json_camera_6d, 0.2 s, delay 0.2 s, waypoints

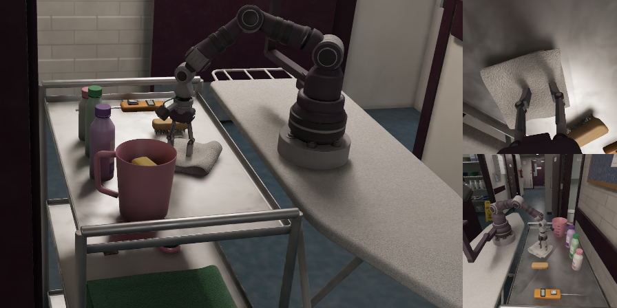R -121 -14 1823, -9 89 44, -96 -19 19, 34. Camera 1677, 9 -89 -44
{"arm": {"position": [-0.121, -0.014, 1.823], "rotation": [-0.256, 0.404, -0.879, -0.963, -0.192, 0.192], "gripper": 0.034}}

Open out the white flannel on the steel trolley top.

{"arm": {"position": [-0.117, -0.021, 1.838], "rotation": [-0.547, 0.330, -0.770, -0.833, -0.308, 0.460], "gripper": 0.034}}
